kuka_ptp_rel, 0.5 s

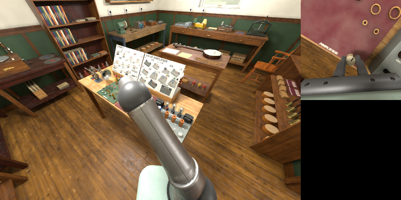R joints -54 44 -29 89 24 50 11, 535 329 102, 8 1 -100, 11 -99 -1, 25. Torso joints 505. Head 5 46. Camera 13 156 718, 70 6 -72, 8 -100 0

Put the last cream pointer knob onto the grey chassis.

PTP_REL {A1 0.72, A2 -11.34, A3 -1.27, A4 17.55, A5 -2.46, A6 -6.94, A7 -5.39}
GRIP(16.7)
